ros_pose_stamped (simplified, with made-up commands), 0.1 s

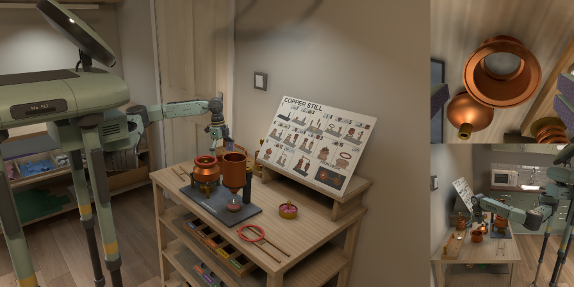R 745 73 88, 4 -17 -99, 96 27 0, 120. Base. Camera -121 -1011 715, 56 74 -38, 80 -61 0
pose: {position: {x: 0.7451, y: 0.0730, z: 0.0878}, orientation: {x: 0.602, y: 0.794, z: -0.054, w: 0.067}}
gripper: {position: 0.1200}
base: {forward: 0.0000, left: 0.0000, turn_left: 0.000}

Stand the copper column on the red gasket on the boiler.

pose: {position: {x: 0.7451, y: 0.0730, z: 0.0768}, orientation: {x: 0.602, y: 0.794, z: -0.054, w: 0.068}}
